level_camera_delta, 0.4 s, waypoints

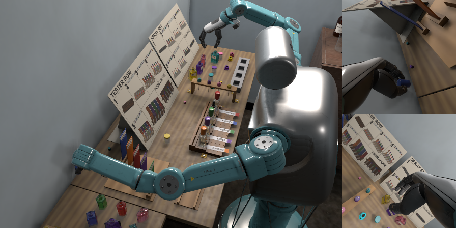R 184 792 1362, 0 100 0, -98 0 19, 36, tips 14 22 125, 24 73 126, 6 72 126. L -353 962 763, -47 88 -1, 2 0 -100, 15, tips 16 -31 124, 24 -62 125, 6 -61 125. Base. Camera 1030, 0 67 74, 100 0 0

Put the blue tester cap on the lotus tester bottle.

R500500500500500500501t500500500i500500500m500500500 L522382515500508500486t501490498i499506498m500505498
